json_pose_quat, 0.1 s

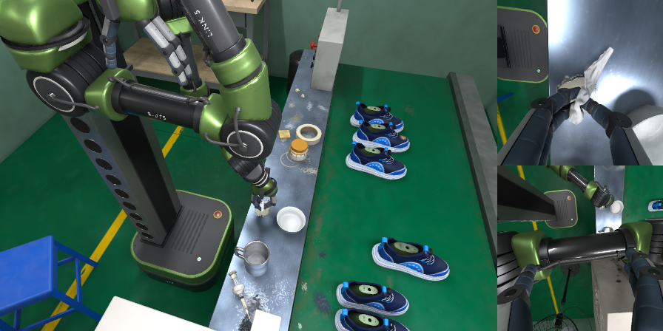R 262 -217 1399, 0 0 -100, 100 0 0, 126, tips 0 -75 146, 12 74 147, -12 74 147. L 451 -51 767, 0 0 -100, 100 1 0, 0, tips 0 5 146, 12 -5 147, -12 -5 147. Camera 573 -612 1680, -19 61 -77, 96 29 -1
{"right": {"position": [0.262, -0.217, 1.399], "rotation": [0.001, -0.707, -0.707, 0.000], "gripper": 0.126, "thumb": [0.000, -0.075, 0.146], "index": [0.012, 0.074, 0.147], "middle": [-0.012, 0.074, 0.147]}, "left": {"position": [0.451, -0.051, 0.767], "rotation": [0.002, 0.705, 0.709, -0.001], "gripper": 0.000, "thumb": [0.000, 0.005, 0.146], "index": [0.012, -0.005, 0.147], "middle": [-0.012, -0.005, 0.147]}}

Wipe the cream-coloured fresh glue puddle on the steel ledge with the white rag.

{"right": {"rotation": [0.000, -0.707, -0.707, 0.000]}, "left": {"position": [0.451, -0.028, 0.765], "rotation": [0.000, 0.705, 0.710, -0.001], "thumb": [0.000, -0.020, 0.131], "index": [0.012, 0.015, 0.137], "middle": [-0.012, 0.015, 0.137]}}
